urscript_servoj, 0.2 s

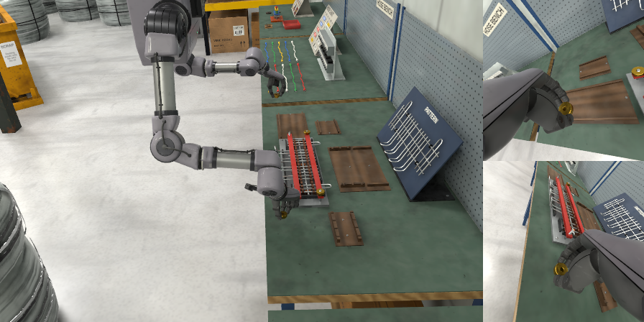R joints -8 27 91 61 -67 -71, 364 -341 66, 0 0 -100, 47 88 0, 23, tips 15 27 124, 22 65 126, 5 65 125, -12 42 56, -28 39 52. L joints -22 25 115 -1 -63 43, 367 414 179, 0 0 -100, -89 -46 0, 22, tips 15 -27 124, 22 -64 125, 5 -64 125, -12 -43 56, -28 -40 51. Torso joints 709. Base. Camera 341 -1437 955, -8 85 -52, 100 5 -7
servoj([-0.1343, 0.4628, 1.5835, 1.0706, -1.1768, -1.2391]) # right
rq_move(195) # right
set_thumb([0.015, 0.027, 0.124]) # right
set_index([0.022, 0.065, 0.126]) # right
set_middle([0.005, 0.065, 0.125]) # right
set_ring([-0.012, 0.042, 0.056]) # right
set_little([-0.028, 0.039, 0.052]) # right
servoj([-0.3816, 0.4358, 2.0116, -0.0204, -1.0956, 0.7536]) # left
rq_move(195) # left
set_thumb([0.015, -0.027, 0.124]) # left
set_index([0.022, -0.064, 0.125]) # left
set_middle([0.005, -0.064, 0.125]) # left
set_ring([-0.012, -0.043, 0.056]) # left
set_little([-0.028, -0.040, 0.051]) # left
set_torso([0.709])
set_base([0.000, 0.000, 0.0000])

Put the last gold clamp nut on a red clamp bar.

servoj([-0.0624, 0.4439, 1.6042, 1.0646, -1.3394, -1.3167]) # right
rq_move(233) # right
set_thumb([0.017, 0.040, 0.121]) # right
set_index([0.021, 0.057, 0.123]) # right
set_middle([0.005, 0.060, 0.123]) # right
set_little([-0.027, 0.039, 0.052]) # right
servoj([-0.3367, 0.3136, 1.9777, -0.0613, -1.0789, 0.6206]) # left
rq_move(235) # left
set_thumb([0.016, -0.040, 0.120]) # left
set_index([0.022, -0.058, 0.123]) # left
set_middle([0.005, -0.057, 0.122]) # left
set_ring([-0.012, -0.042, 0.056]) # left
set_little([-0.027, -0.040, 0.051]) # left
